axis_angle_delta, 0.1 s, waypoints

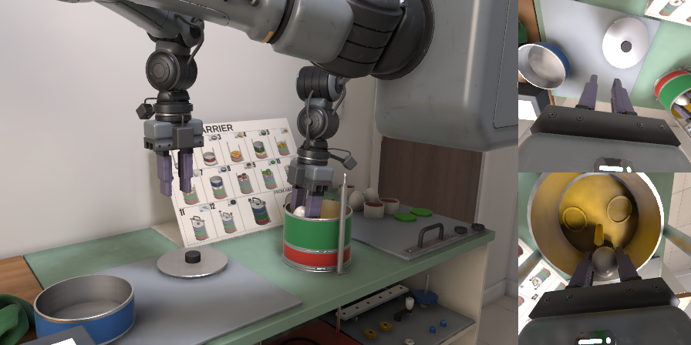R 309 60 96, 2 14 -99, -99 15 0, 42. L 369 324 195, 0 0 -100, -1 -100 0, 28. Base. Camera -370 693 414, 78 -59 -23, -60 -80 1

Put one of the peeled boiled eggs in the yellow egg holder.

right position: 0.1 -0.1 -1.1; rotation: 0.15 -0.15 0.98 0.5; gripper: 3.9
left position: 0.0 0.0 0.0
base: 0.0 0.0 0.0
